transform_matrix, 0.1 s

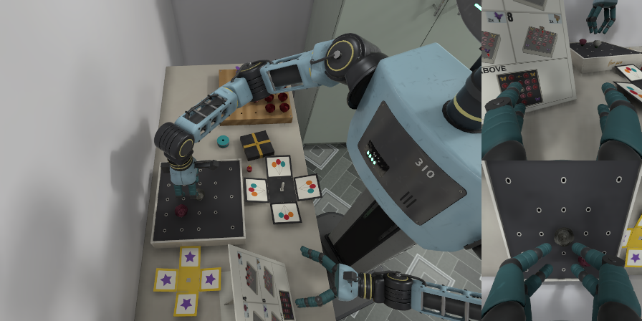R 475 -272 884, 1 0 -100, 34 94 0, 28, tips 18 -22 131, 19 22 131, -19 22 131, -19 -22 131. L 275 64 815, 80 -54 -26, -56 -83 0, 112, tips 19 66 131, 19 -66 131, -19 -66 131, -19 66 131. Base. Camera 483 142 1642, -20 -49 -85, -92 39 -1
right matrix: -0.939 0.343 0.008 0.475 0.343 0.939 0.000 -0.272 -0.007 0.003 -1.000 0.884; gripper: 0.028; thumb: 0.018 -0.022 0.131; index: 0.019 0.022 0.131; middle: -0.019 0.022 0.131; ring: -0.019 -0.022 0.131
left matrix: 0.216 -0.562 0.798 0.275 -0.146 -0.827 -0.543 0.064 0.965 0.001 -0.261 0.815; gripper: 0.112; thumb: 0.019 0.066 0.131; index: 0.019 -0.066 0.131; middle: -0.019 -0.066 0.131; ring: -0.019 0.066 0.131
base: 0.000 0.000 0.000

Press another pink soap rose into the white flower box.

right matrix: -0.940 0.342 -0.003 0.429 0.342 0.940 0.000 -0.312 0.003 -0.001 -1.000 0.884
